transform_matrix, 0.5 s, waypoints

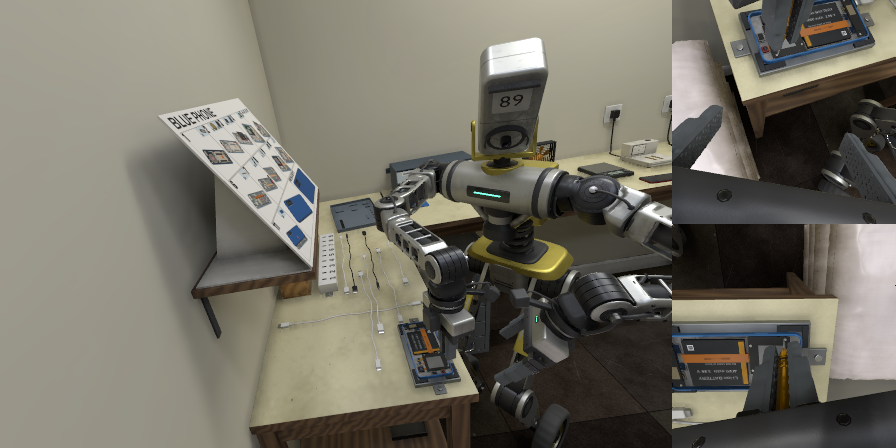R 470 117 61, 1 0 -100, 41 91 0, 9. L 410 206 68, 24 -56 -79, -92 -39 0, 110. Base. Camera 899 425 612, -51 -75 -41, -77 62 -17
right matrix: -0.913 0.407 0.008 0.470 0.407 0.913 -0.004 0.117 -0.009 0.000 -1.000 0.061; gripper: 0.009
left matrix: 0.311 -0.920 0.238 0.410 -0.730 -0.391 -0.561 0.206 0.609 0.001 -0.793 0.068; gripper: 0.110
base: 0.000 0.000 0.000

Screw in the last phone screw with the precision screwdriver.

right matrix: -0.802 -0.597 0.011 0.470 -0.598 0.802 0.000 0.118 -0.008 -0.007 -1.000 0.061; gripper: 0.000
left matrix: 0.311 -0.920 0.238 0.410 -0.730 -0.391 -0.560 0.206 0.609 0.001 -0.793 0.068
